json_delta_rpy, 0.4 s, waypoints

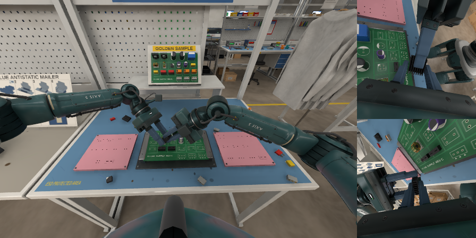R 421 27 147, 9 73 -68, -42 -59 -69, 12. L 426 44 135, -43 -59 -69, -90 35 26, 40. Base. Camera 115 -3 481, 78 -2 -63, -3 -100 0

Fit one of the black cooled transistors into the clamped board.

{"right": {"position": {"x": -0.2, "y": 0.3, "z": 0.0}, "rotation": {"roll": -0.7, "pitch": 0.0, "yaw": -0.5}, "grip": 0.00}, "left": {"position": {"x": 2.1, "y": 1.9, "z": 2.0}, "grip": 0.42}, "base": {"forward": -0.3, "left": 0.2, "turn_left": 0.0}}
